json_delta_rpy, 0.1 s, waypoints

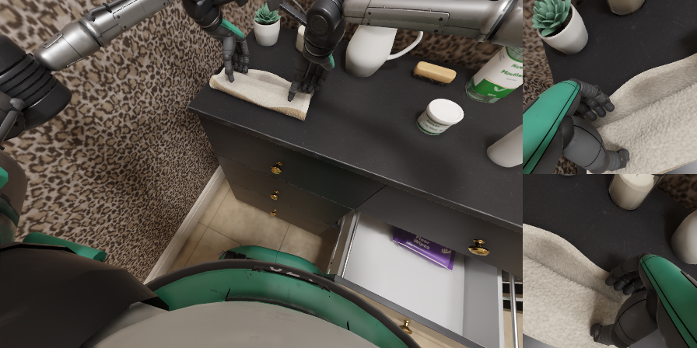R 568 44 878, -23 24 -94, 93 -23 -28, 56, tips 15 11 124, 21 82 125, 4 82 125, -13 83 122, -28 85 109. L 608 217 876, -29 -11 -95, -94 20 27, 56, tips 15 -11 124, 21 -82 125, 4 -82 125, -12 -83 121, -28 -85 110. Base. Head 14 55. Camera 131 17 1250, 43 14 -89, 24 -97 -4

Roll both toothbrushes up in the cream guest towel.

{"right": {"position": {"x": 2.5, "y": -4.9, "z": -1.5}, "rotation": {"roll": -0.1, "pitch": 0.1, "yaw": -0.4}, "thumb": {"thumb_x": -0.4, "thumb_y": 1.1, "thumb_z": -0.1}, "index": {"index_x": 0.0, "index_y": -0.6, "index_z": 0.0}, "middle": {"middle_x": -0.2, "middle_y": 1.3, "middle_z": -0.1}, "ring": {"ring_x": -0.1, "ring_y": 0.9, "ring_z": 0.1}, "little": {"little_x": 0.2, "little_y": -0.8, "little_z": 0.0}}, "left": {"position": {"x": 1.2, "y": -4.7, "z": -3.3}, "rotation": {"roll": -0.1, "pitch": 0.5, "yaw": -0.4}, "grip": 0.60, "thumb": {"thumb_x": -0.5, "thumb_y": -0.9, "thumb_z": -0.2}, "index": {"index_x": 0.0, "index_y": 0.5, "index_z": 0.0}, "middle": {"middle_x": 0.0, "middle_y": -3.9, "middle_z": 2.0}, "ring": {"ring_x": 0.0, "ring_y": -0.7, "ring_z": 0.4}, "little": {"little_x": 0.2, "little_y": 1.0, "little_z": 0.0}}, "head": {"pan": -0.1, "tilt": -0.1}}
